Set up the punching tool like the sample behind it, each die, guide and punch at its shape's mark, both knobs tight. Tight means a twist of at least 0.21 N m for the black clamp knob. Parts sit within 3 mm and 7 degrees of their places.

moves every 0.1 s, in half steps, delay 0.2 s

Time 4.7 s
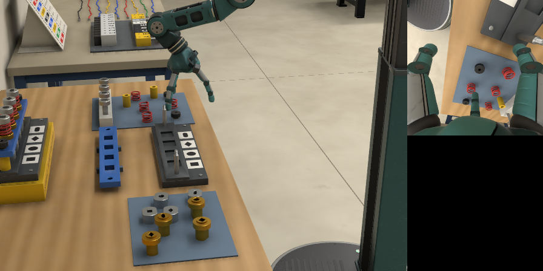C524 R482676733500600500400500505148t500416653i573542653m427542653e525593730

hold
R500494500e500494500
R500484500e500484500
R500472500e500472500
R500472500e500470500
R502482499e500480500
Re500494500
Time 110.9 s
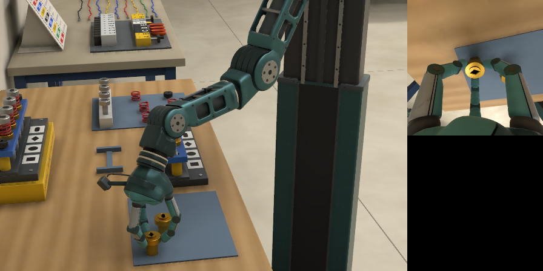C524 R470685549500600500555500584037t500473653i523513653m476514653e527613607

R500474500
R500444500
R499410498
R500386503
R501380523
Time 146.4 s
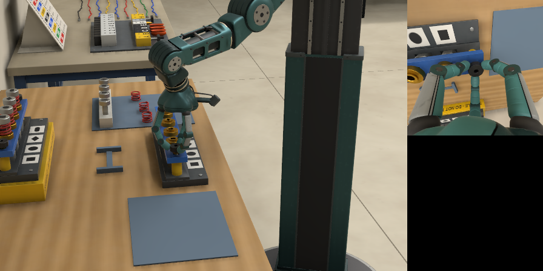C524 R480670630490599488439485422025t500480652i520511651m482510650e526592660

R499498493498616501500i481486489m515489491
R499498493498616501500i481486489m515489491
R498498494497616500500i481486489m515489491
R496500493496616501500i481486489m515488491
R495500494498616501500i481486489m515488491
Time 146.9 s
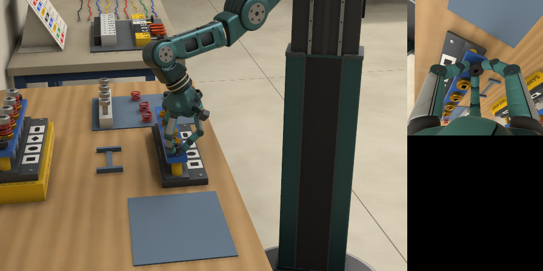C524 R481670630485599503402485510025t500480652i520511651m482510650e526594665

R495498494498616501500i482485489m515488491
R495498497498614501500i482485489m515488491
R495498497500616503500i482485489m515488491
R493498498500616503500i482485489m515488491
R494498500500616503500i482485489m515487491
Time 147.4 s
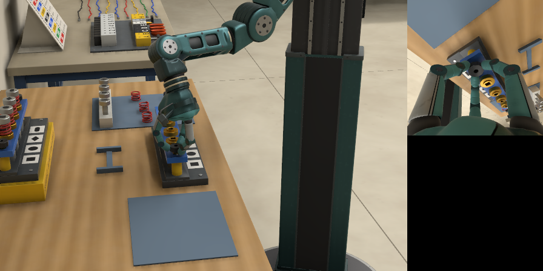C524 R481670629493599514448485584025t500480652i519511651m482510650e531602670

R494498500500614503500i482485489m515487491
R496500501500614503500i482484488m515487490
R496500501500604503500i482484488m515487490
R497498503501588502500i482484488m515487490
R497498503500558500500i482484489m515487491
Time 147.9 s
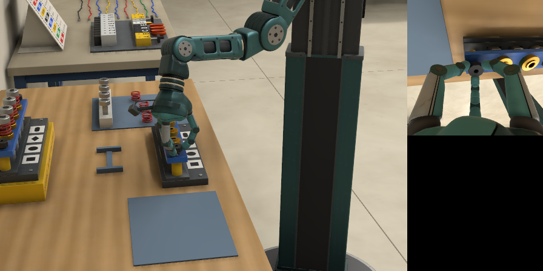C524 R480670629508599513551485585025t500480652i520511651m482510650e539610673

R498498501500526500500i482484489m514487491
Ri482484488m514487490
Ri482484488m514487490
Ri482486489m514488491
Rt500508497i492492496m507494497
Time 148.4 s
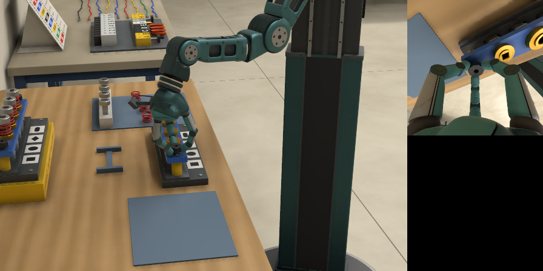C524 R480670629511599510571485569025t500480652i520511652m482510650e540610673

R498498501500494500500t500499500i500500501m500500501
R500498500502466499500i501500500m499500500
R501500502502424499500t500499499i501501499m499501499
R503500500502394499500t500498500i501501499m499501499
R503500500500384500500t500497500i502501500m498501500
R503500500499382498500t500497500i501501500m499500499
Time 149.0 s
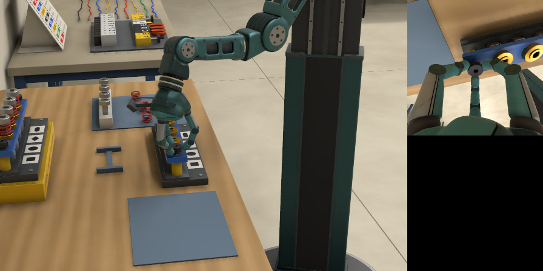C524 R480670629505599515535484592031t500478652i521512652m479512651e538609673

R506500500499382498500
R506500500499384498500
R503500500500384497500t500499500m500500501
R501500502502384499500t500498500i501501500
R501500502502384499500i501501501m499501502
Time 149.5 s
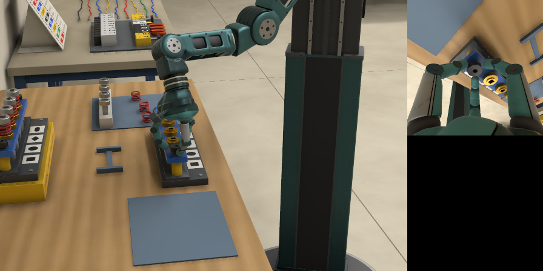C524 R480670629490599512439484578035t500474652i522513652m478513650e531603670

R501500502500384500500
R501498502499386498500m499501501
R501500502502386499500
R500498500502384499500
R500498500500384500500
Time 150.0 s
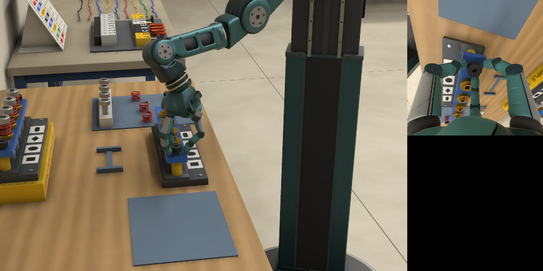C524 R480670629484599498402484490038t500473652i524514653m477514652e525593664

R501500502500384500500
R501500502500384500500
R500500500501384502500
R500500500501386502500
R499500498501386502500
